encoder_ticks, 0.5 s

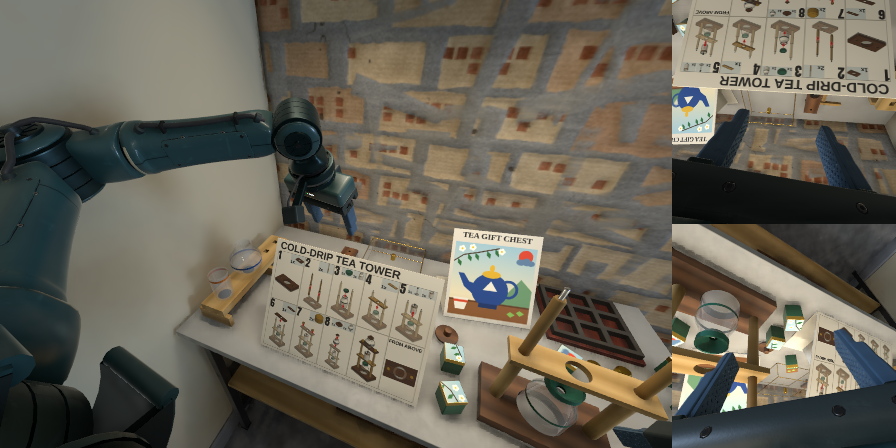R joints 101 77 -118 137 -108 49 -165, 360 -208 253, 31 35 -88, -76 65 0, 98. L joints 110 59 -96 116 85 -80 51, 484 237 403, 41 -4 -91, 11 99 1, 69. Torso joints 487. Base. Head 27 33. Camera 109 41 675, 74 38 -55, 46 -89 0
3198,2921,706,3608,815,2609,174,98,3296,2718,953,3362,3010,1140,2628,69,487,0,0,2048,2357,2427

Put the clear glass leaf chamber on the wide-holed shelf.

3198,2921,706,3608,814,2610,175,98,3255,2902,939,3440,2888,1161,2680,73,487,0,0,2048,2357,2427
